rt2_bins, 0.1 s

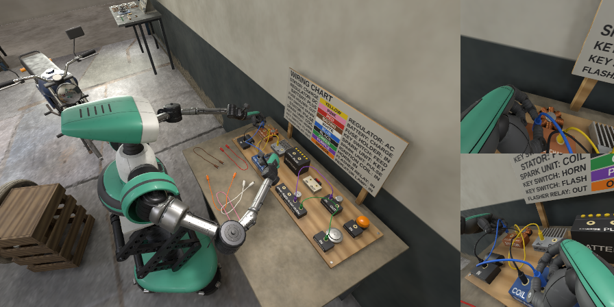R 610 -65 73, -12 81 -57, 98 17 4, 0, tips 19 35 106, 19 56 108, 7 45 63, -10 43 56, -22 42 50. L 751 146 73, 35 -60 -72, -87 -50 -1, 2, tips 17 -34 107, 18 -57 109, 7 -45 63, -10 -42 56, -22 -42 51. Base. Camera 153 -768 984, 26 65 -72, 89 -45 -8

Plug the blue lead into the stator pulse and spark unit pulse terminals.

0 128 131 126 129 126 126 255 128 128 128 128 128 128 128 128 128 128 128 128 128 128 128 130 125 126 128 128 128 255 128 128 128 128 128 128 128 128 128 128 128 128 128 128 128 128 128 128
